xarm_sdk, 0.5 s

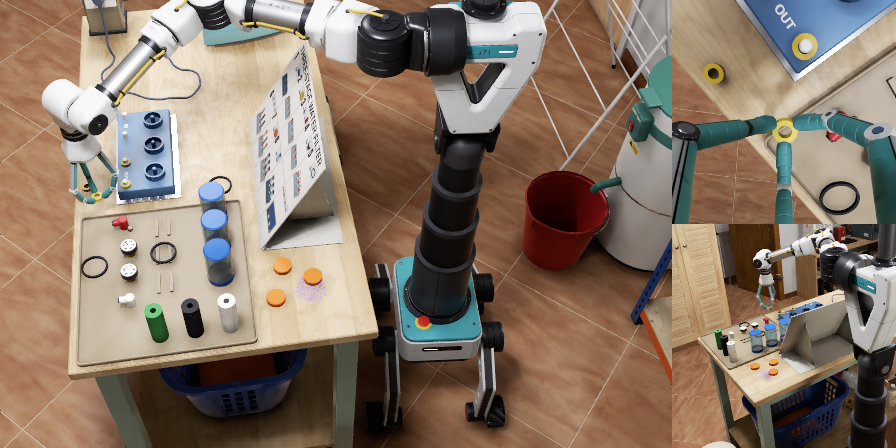R 35 -860 932, 0 0 -100, 87 50 0, 19, tips 0 -15 199, 14 8 199, -14 8 199. Base. Camera 1321 -378 2414, -62 4 -78, 5 100 1
arm.set_servo_cartesian([35.3, -859.7, 931.9, -179.9, 0.2, 119.9])
arm.set_gripper_position(91)
arm.move_thumb(0.0, -14.6, 199.2)
arm.move_index(13.9, 8.4, 199.1)
arm.move_middle(-14.2, 8.3, 199.2)
base.move(0.0, 0.0, 0.0)

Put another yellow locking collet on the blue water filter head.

arm.set_servo_cartesian([-134.2, -830.4, 957.0, -180.0, -0.1, 119.9])
arm.set_gripper_position(19)
arm.move_thumb(0.0, -7.2, 197.1)
arm.move_index(3.8, 2.4, 195.7)
arm.move_middle(-3.8, 2.5, 195.7)
base.move(-0.1, -0.1, 0.0)
